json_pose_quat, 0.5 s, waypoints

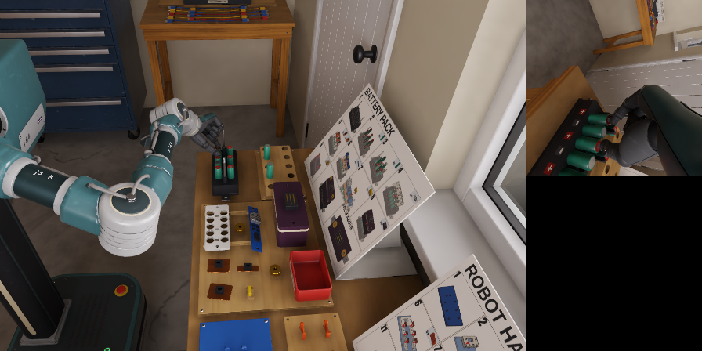R 501 154 81, 56 2 -83, -4 100 0, 13, tips 15 27 125, 16 68 126, 6 43 73, -10 40 66, -22 40 58. Camera 563 -749 758, 6 75 -65, 100 -6 2
{"arm": {"position": [0.501, 0.154, 0.081], "rotation": [0.294, -0.018, 0.956, 0.004], "gripper": 0.013, "thumb": [0.015, 0.027, 0.125], "index": [0.016, 0.068, 0.126], "middle": [0.006, 0.043, 0.073], "ring": [-0.010, 0.040, 0.066], "little": [-0.022, 0.040, 0.058]}}

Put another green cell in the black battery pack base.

{"arm": {"position": [0.503, 0.155, 0.130], "rotation": [0.280, -0.012, 0.960, 0.003], "gripper": 0.016, "thumb": [0.015, 0.025, 0.125], "ring": [-0.010, 0.040, 0.065], "little": [-0.021, 0.039, 0.059]}}
